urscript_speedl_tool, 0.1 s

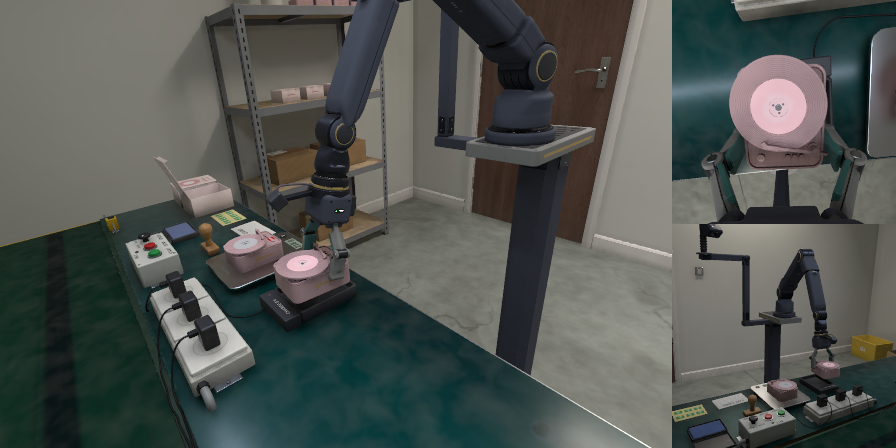R -53 319 549, -19 98 -11, -53 -1 85, 85. Camera 407, -3 41 91, 100 8 0

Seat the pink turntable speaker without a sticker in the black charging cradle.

speedl(in_tool([-0.056, 0.072, 0.057, 0.02, 0.08, -0.18]), a=5)
rq_move(58)
